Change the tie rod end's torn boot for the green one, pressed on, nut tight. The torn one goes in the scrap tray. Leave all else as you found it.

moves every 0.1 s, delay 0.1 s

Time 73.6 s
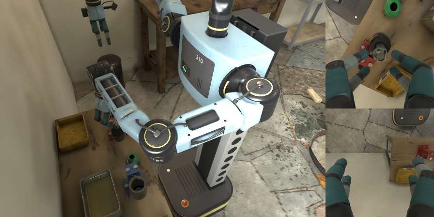C546 R433610467500600500540500408112t519434631i519566631m481566631r481434631e495560512 L451654384500600500440500420038t518528631i519473631m481473631r481528631e499608324

L509500505501560500500
L510500503500561500500e500499499
L510499502500561500500
L511499501500561500500
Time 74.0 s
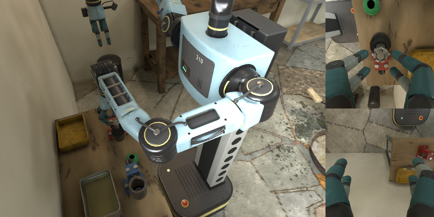C546 R433610467500600500540500408112t519434631i519566631m481566631r481434631e495560512 L454655385500600500401500484038t518528631i519473631m481473631r481528631e499606324

L511499499500560500500
L511500497500560500500
L510500496500560500500
L509499494500560500500
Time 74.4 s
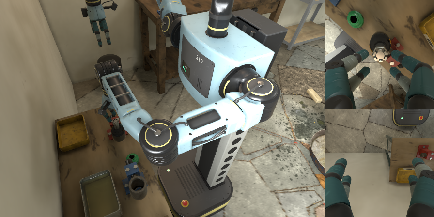C546 R433610467500600500540500408112t519434631i519566631m481566631r481434631e495560512 L457655385500600500413500549038t518528631i519473631m481473631r481528631e500605321

L508499493500560500500
L507499492500561500500
L506500491500561499500
L504500490500561499500
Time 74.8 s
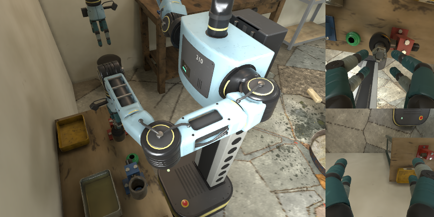C546 R433610467500600500540500408112t519434631i519566631m481566631r481434631e495560512 L459655383500600500456500590038t518528631i519473631m481473631r481528631e501604319

L502500489500560500500
L501499489501560500500
L500499490501560500500
L498500491500561500500
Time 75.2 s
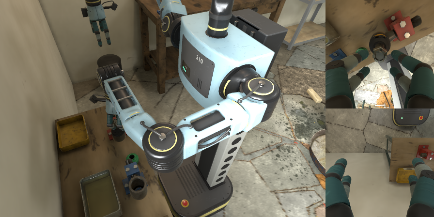C546 R433610467500600500540500408112t519434631i519566631m481566631r481434631e495560512 L459655379500600500530500595038t518528631i519473631m481473631r481528631e502602316

L496500491500561500500
L495500492500560500500
L494499493500560500500
L494499495500560500500
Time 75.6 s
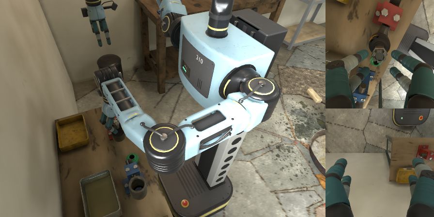C546 R433610467500600500540500408112t519434631i519566631m481566631r481434631e495560512 L458655377500600500578500562038t518528631i519473631m481473631r481528631e502601315

L493499496500560500500
L493500498500555500500
L493500499500547500500
L495500500500537500500
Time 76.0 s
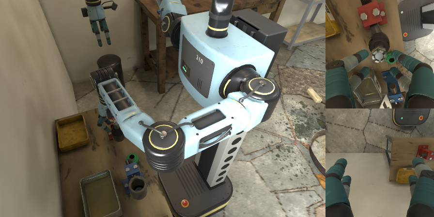C546 R433610467500600500540500408112t519434631i519566631m481566631r481434631e495560512 L455655376500600500600500502038t518528631i519473631m481473631r481528631e502600315

L496499500500528500500
L498499500500517500500
hold
hold
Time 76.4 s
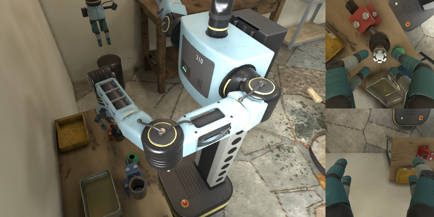C546 R433610467500600500540500408112t519434631i519566631m481566631r481434631e495560512 L453655376501600500596499472038t518528631i519473631m481473631r481528631e501599317

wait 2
Lt500496500i500504500m500505500r500495500
hold
Lt500496500i500505500
Lt500496500i500504500m500505500r500496500
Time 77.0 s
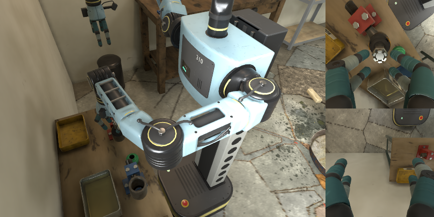C546 R433610467500600500540500408112t519434631i519566631m481566631r481434631e495560512 L453655377501600500596499471032t518524631i519476631m481476631r481524631e501599317

Lt500496500i500504500m500505500r500496500
Lt500496500i500504500r500496500
Lt500496500i500504500m500505500r500496500
Lt500496500i500504500m500504500r500496500
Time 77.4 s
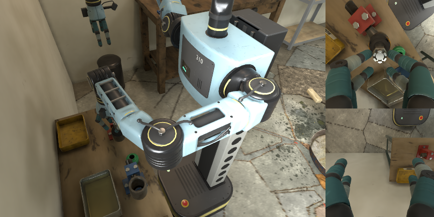C546 R433610467500600500540500408112t519434631i519566631m481566631r481434631e495560512 L453655377501600500596499471024t518520631i519480631m481481631r481520631e501599317

Lt500501500i500504500m500504500r500496500
Lt500501500i500499500m500504500r500496500
Lm500504500r500496500
Lm500504500r500496500
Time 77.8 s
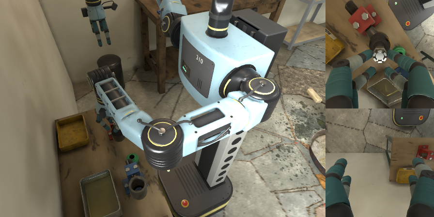C546 R433610467500600500540500408112t519434631i519566631m481566631r481434631e495560512 L453655377501600500596499471022t518520631i519481631m481485631r481516631e501599317

Lm500504500r500496500
Lm500504500r500501500
Lm500504500
Lm500504500
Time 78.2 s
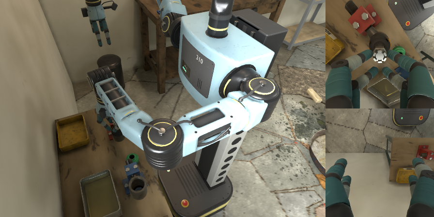C546 R433610467500600500540500408112t519434631i519566631m481566631r481434631e495560512 L453655377501600500596499471023t518520631i519480631m481492631r481514631e501599317

Lm500504500
Lt500497499i500505499m500503499r500496499
Lt500491497i500513495m500511494r500487495
Lt500495500i500505500m500502500r500496500
Lt500501500i500499500r500498501
Lr500499502
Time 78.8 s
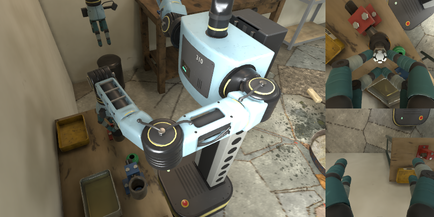C546 R433610467500600500540500408112t519434631i519566631m481566631r481434631e495560512 L453655377501600500596499471022t518519631i519481631m481495631r481510631e501599317

Lt500501500r500497501
Lr500495500
Li500502500r500497499
Lt500493498i500511497m500511495r500489495
Lt500487495i500519493m500519490r500482490
Lt500485494i500523490m500523486r500478487
Lm500522487
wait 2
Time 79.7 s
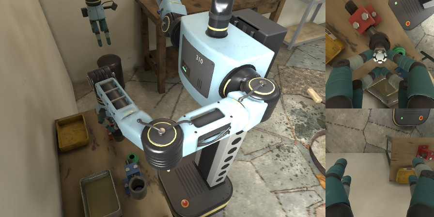C546 R433610467500600500540500408112t519434631i519566631m481566631r481434631e495560512 L453655377501600499596499471018t518517630i519483631m481497631r481507631e501599317

L502499499500497500500
L503499499500493500500
L504499499500487501500
L505499499500481501500
L506499499500475500500
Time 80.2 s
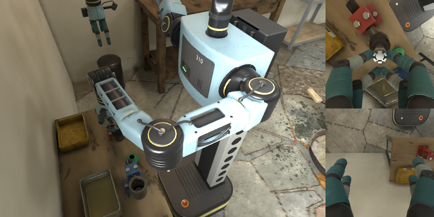C546 R433610467500600500540500408112t519434631i519566631m481566631r481434631e495560512 L454655376500600499597499478018t518517630i519483631m481497631r481507631e501599316

L507499499501471500500
L507499499501468500500
L508499500500466500500
L508499500500466500500
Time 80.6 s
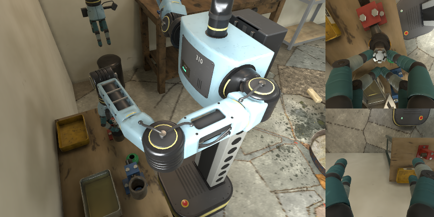C546 R433610467500600500540500408112t519434631i519566631m481566631r481434631e495560512 L455655376500600500600500508018t518517630i519483631m481497631r481507631e502600315

L508499501500466500500
L507499501500466500500
L507499502500466500500
L507499502500466500500
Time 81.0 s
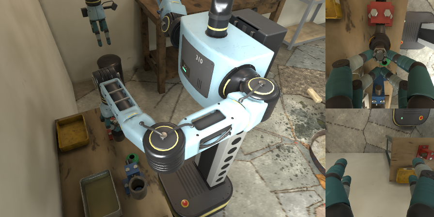C546 R433610467500600500540500408112t519434631i519566631m481566631r481434631e495560512 L457655377500600500587500549018t518517630i519483631m481497631r481507631e502600315

L507499503500466500500
L506499503500465500500e499506503
L505499503500465500500
L505499504500466500500
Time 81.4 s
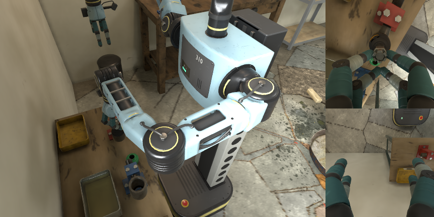C546 R433610467500600500540500408112t519434631i519566631m481566631r481434631e495560512 L458655378500600500562500579018t518517630i519483631m481497631r481507631e502601315

L505499504500466500500
L504499505500466500500
L504499505500466500500
L503499505500466500500
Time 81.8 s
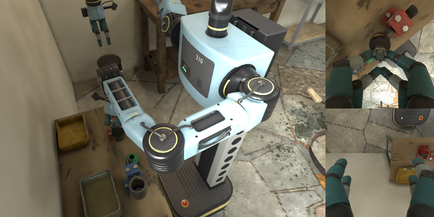C546 R433610467500600500540500408112t519434631i519566631m481566631r481434631e495560512 L459655379500600500532500595018t518517630i519483631m481497631r481507631e502602316

L503499505500465500500
L502499505500465500500
L502499505500466501500
L501499505500466501500
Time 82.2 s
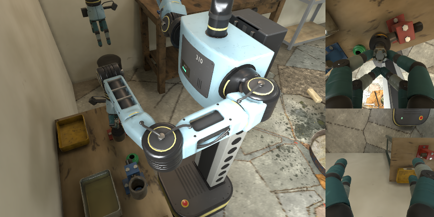C546 R433610467500600500540500408112t519434631i519566631m481566631r481434631e495560512 L459655381501600500494500600018t518517630i519483631m481497631r481507631e501603317

L501499505500466501500
L500499505500465500500
L500499505500465500500
L499499504500466500500
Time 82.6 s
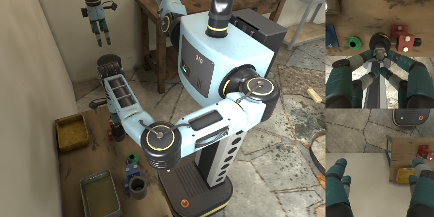C546 R433610467500600500540500408112t519434631i519566631m481566631r481434631e495560512 L459655383500600500452501588018t518517630i519483631m481497631r481507631e501604319

L499499504500466500500
L498499504500466500500
L498499503500465500500
L498499503500465501500
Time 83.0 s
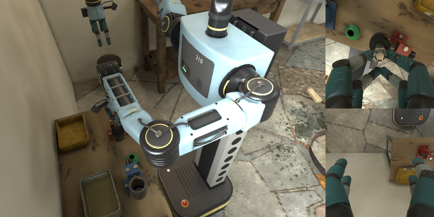C546 R433610467500600500540500408112t519434631i519566631m481566631r481434631e495560512 L458655384501600500423501563018t518517630i519483631m481497631r481507631e500604321

L497499503500466501500
L497499502500466501500
L496499501500466500500
L497498501500465500500
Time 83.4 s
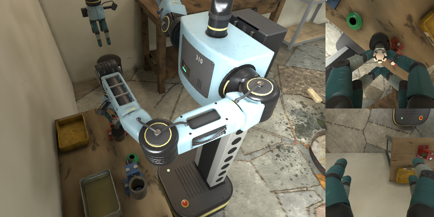C546 R433610466500600500540500408112t519434631i519566631m481566631r481434631e495560512 L456655385500600500404500530018t518517630i519483630m481497631r481507631e499605322

L497498500500465500500
L497498500500466500500
L496498499500466500500
L496498499500466501500e499505505
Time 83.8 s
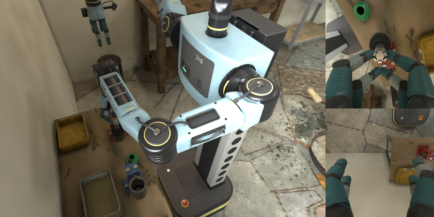C546 R433610467500600500540500408112t519434631i519566631m481566631r481434631e495560512 L455655385501600500400501496018t518518630i519483631m481497631r481507631e499605323

L497499499500465501500
L497499498500465500500
L497499497500466500500
L497499497500466500500
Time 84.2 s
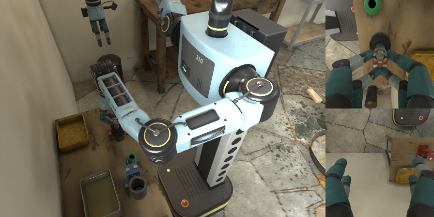C546 R433610466500600500540500408112t519434631i519566631m481566631r481434631e495559512 L453655385500600500409500458018t518518630i519483630m481497631r481507631e499607324

L498498496499466500500
L498498496499465500500
L498499496500465500500
L499499495500466501500
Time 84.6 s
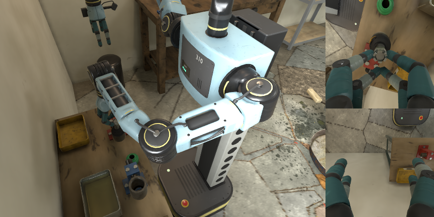C546 R433610467500600500540500408112t519434631i519566631m481566631r481434631e495560512 L452655384501600500432500427018t518518630i519483631m481497631r481507631e499608324

L499498495500466501500
L499498495500466500500
L500498494500465500500
L500498494500465500500
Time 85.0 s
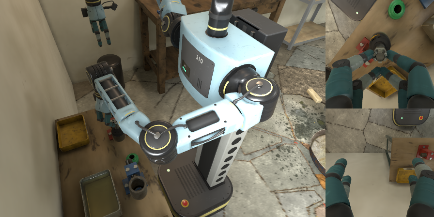C546 R433610466500600500540500408112t519434631i519566631m481566631r481434631e495560512 L451655382500600500469500405018t518518630i519483631m481497631r481507631e500609324

L501498494500466500500i500522489
L501498495500470500500
L502498496500474500500
L502498497500479500500
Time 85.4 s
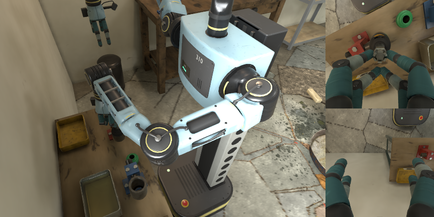C546 R433610467500600500540500408112t519434631i519566631m481566631r481434631e495560512 L450654381500600500505500400018t518518630i519483630m481497631r481507631e500610323

L502498497500484500500
L502498498500490500500
hold
hold
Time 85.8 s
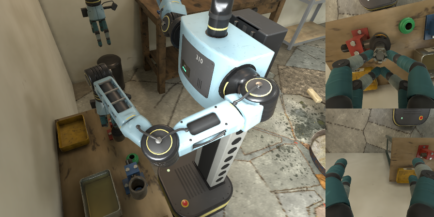C546 R433610466500600500540500408112t519434631i519566631m481566631r481434631e495560512 L450654380500600500521500402018t518518630i519483630m481497631r481507631e500610323

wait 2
Lt500493498i500512496m500511494r500489495
Lt500501500i500501500m500499500r500499500
Lt500502500i500498500m500498500r500502500
Lt500504500i500496500m500496500r500504500
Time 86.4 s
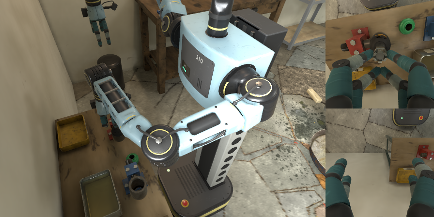C546 R433610467500600500540500408112t519434631i519566631m481566631r481434631e495559512 L450654380500600500523500403020t518519631i519482631m481495631r481508631e501610323

Lt500510500i500490500m500485500r500516500
Lt500511500i500489500m500480500r500517500
Lt500505500i500494500
Lt500499500i500499500
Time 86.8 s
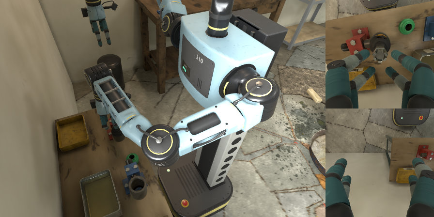C546 R433610467500600500540500408112t519434631i519566631m481566631r481434631e495559512 L451654380500600500523500403041t518530631i519472631m481478631r481523631e500610323

hold
Lm500498500
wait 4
L501500500500504500500
L501500501500510500500
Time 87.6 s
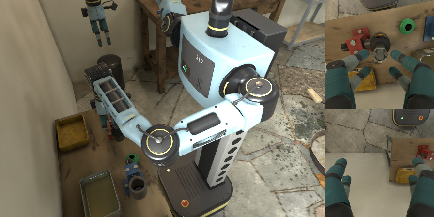C546 R433610467500600500540500408112t519434631i519566631m481566631r481434631e495559512 L451654380500600500523500403037t518527631i519473631m481474631r481526631e500610323

L502500503500520500500
L502499505500530500500
L503499507500542500500
L503499508500553500500
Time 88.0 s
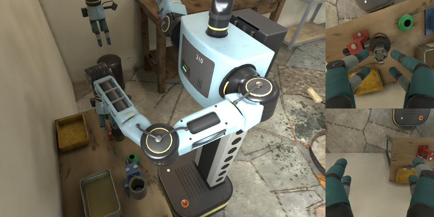C546 R433610467500600500540500408112t519434631i519566631m481566631r481434631e495559512 L451654381500600500505500400037t518527631i519473631m481474631r481526631e500610323

L504499508500560500500
L506499508500564500500
L507500507500565500500
L509500506500566500500
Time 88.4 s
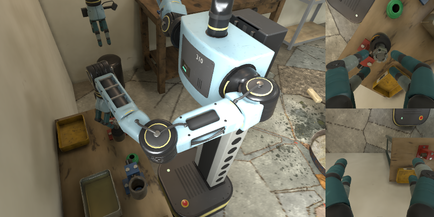C546 R433610467500600500540500408112t519434631i519566631m481566631r481434631e495559512 L452654384500600500438500422037t518527631i519473631m481474631r481526631e499607324

L510500505500566500500
L511500503501567500500
L511500501501567500500e501498496
L512500499500567500500e502498494
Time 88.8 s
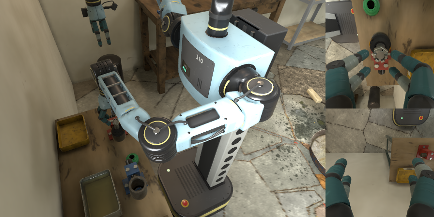C546 R433610467500600500540500408112t519434631i519566631m481566631r481434631e495559512 L454654385500600500403500476037t518527631i519473631m481474631r481526631e499605324

L512499497500566500500e503500493
L512499495500566500500e503498492
L511500494500566500500
L509500493500566500500
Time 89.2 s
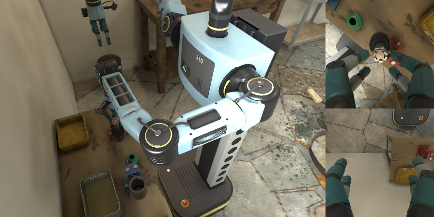C546 R433610467500600500540500408112t519434631i519566631m481566631r481434631e495560512 L457654385500600500413500548037t518527631i519473631m481474631r481526631e500605321

L507500492500567500500
L505499490500567500500
L503499490500567499500
L502499489500566499500
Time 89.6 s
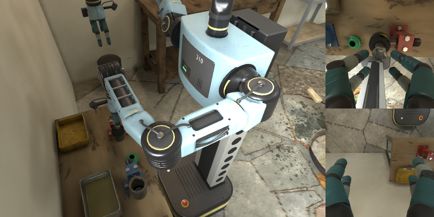C546 R433610467500600500540500408112t519434631i519566631m481566631r481434631e495560512 L459655382500600500478500598037t518527631i519473631m481474631r481526631e501603317

L500499488500566500500
L498500488501566500500
L496500489501567500500
L494500491500567500500
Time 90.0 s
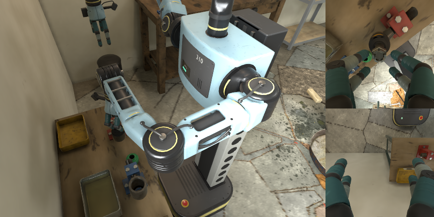C546 R433610467500600500540500408112t519434631i519566631m481566631r481434631e495560512 L459654379500600500542500591037t518527631i519473631m481474631r481526631e502602316

L493499493500567500500
L492499495500566500500
L492499496500562500500
L493499498500556500500
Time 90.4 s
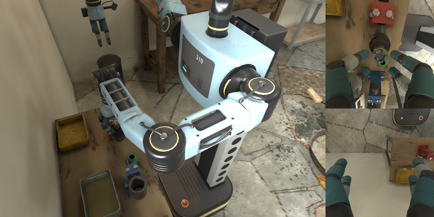C546 R433610467500600500540500408112t519434631i519566631m481566631r481434631e495560512 L456654377500600500596500530037t518527631i519473631m481474631r481526631e502600315

L494499499500547500500
L496499500500536500500
L497500500500525500500
hold
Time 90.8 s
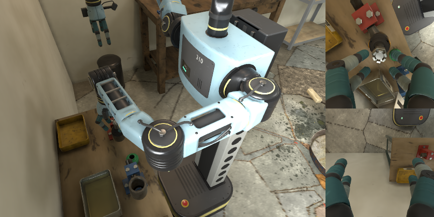C546 R433610467500600500540500408112t519434631i519566631m481566631r481434631e495560512 L454654376501600500598499479037t518527631i519473631m481474631r481526631e501599316

hold
hold
hold
L502499499
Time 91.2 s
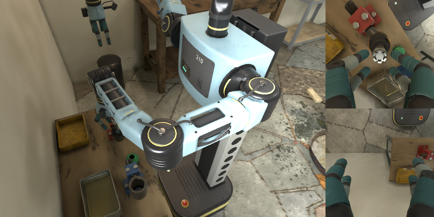C546 R433610467500600500540500408112t519434631i519566631m481566631r481434631e495560512 L453655376501600500596499471037t518527631i519473631m481474631r481526631e501599317

Lt501495500i500506500m500506500r500495500
Lt501489500i500511500m500510500
Li500505500m500505500r500495500
Lt500496500i500505500m500505500r500495500
Lt500501500i500501500m500503500r500495500
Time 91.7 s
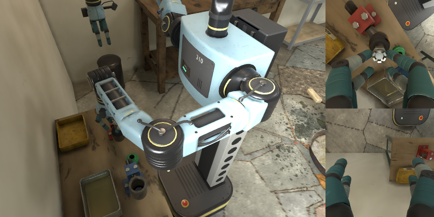C546 R433610467500600500540500408112t519434631i519566631m481566631r481434631e495560512 L454654376501600500596499471022t519518631i519480631m481481631r481522631e501599316

Lt500499500m500501500r500499500
Lt500488495i500518493m500517493r500484493
Lt500478490i500533483m500530483r500470484
Lt500475487i500537478m500533479r500467480
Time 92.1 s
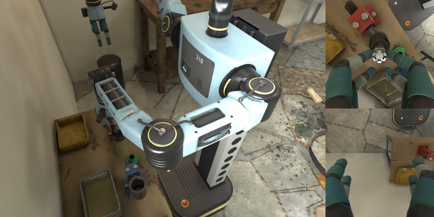C546 R433610467500600500540500408112t519434631i519566631m481566631r481434631e495560512 L454655376501600499596499471018t519516630i519482631m481495626r481507626e501599316

Lt500479490i500533482m500519489r500481489
Lt500480492i500530485m500515492r500484492
Lt500482493i500528486m500513493r500486493
Lt500483493i500527487m500512494r500488494
L501499500t500485494i500525489m500510495r500490495
Lt500486495i500522491m500508497r500492497
L502499500500498500500t500488496i500520493m500506498r500495498
L502499500500493501500i500518493m500505498r500496498
L504499500500487501500t500489496i500517493m500503498r500497498
